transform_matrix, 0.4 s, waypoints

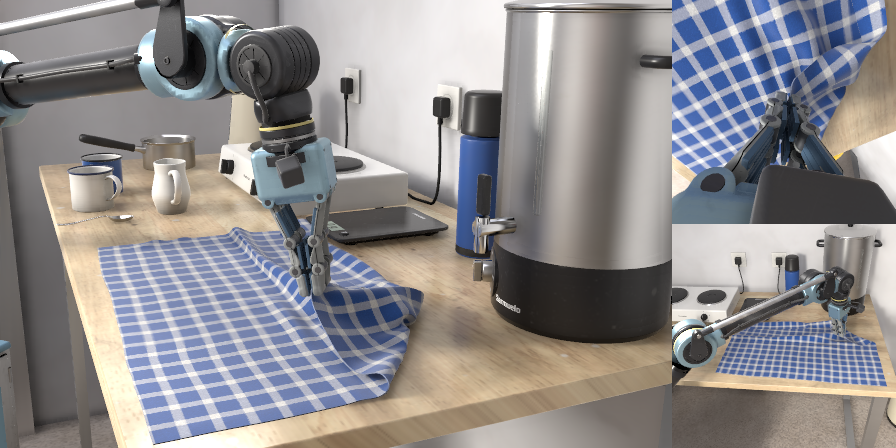R 1192 -134 964, 16 4 -99, 97 17 17, 2. Camera 1556 -955 1273, -36 89 -26, 93 38 0
matrix: -0.174 0.971 0.162 1.192 0.985 0.170 0.036 -0.134 0.007 0.166 -0.986 0.964; gripper: 0.002

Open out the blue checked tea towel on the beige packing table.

matrix: -0.171 0.985 0.011 1.162 0.985 0.171 0.011 -0.139 0.009 0.012 -1.000 0.919; gripper: 0.000
